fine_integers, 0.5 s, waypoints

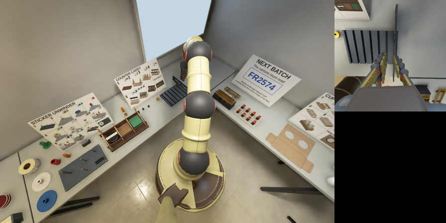R 582 -504 170, 0 1 -100, 8 -100 -1, 22. Camera 30 141 977, 39 -32 -86, -63 -77 0
58191,-50353,16968,-31319,-1181,20,2199

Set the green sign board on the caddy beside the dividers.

58292,-52366,10906,-31380,-363,-67,2200
